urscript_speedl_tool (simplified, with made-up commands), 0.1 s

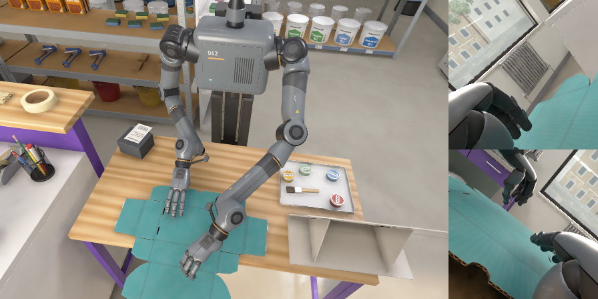R -134 940 583, -4 95 -30, -14 -30 -94, 96, tips 18 18 108, 32 134 106, 6 140 112, -20 130 109. L -73 905 321, -23 94 -26, 65 35 68, 30, tips 17 -23 123, 26 -70 125, 6 -70 124, -15 -70 121. Base. Camera 1752, 3 73 68, 100 -3 0

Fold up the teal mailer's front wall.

right: speedl(in_tool([0.000, 0.000, 0.000, 0.00, 0.00, 0.00]), a=5)
right: rq_move(0)
right: set_thumb([0.000, 0.000, 0.000])
right: set_index([0.000, 0.000, 0.000])
right: set_middle([0.000, 0.009, -0.007])
right: set_ring([-0.002, 0.016, -0.007])
left: speedl(in_tool([0.086, 0.121, -0.052, -0.33, 0.17, 0.46]), a=5)
left: rq_move(173)
left: set_thumb([0.000, 0.000, 0.000])
left: set_index([0.000, 0.000, 0.000])
left: set_middle([0.000, 0.000, 0.000])
left: set_ring([0.000, 0.000, 0.000])
set_base([0.000, 0.000, 0.00])
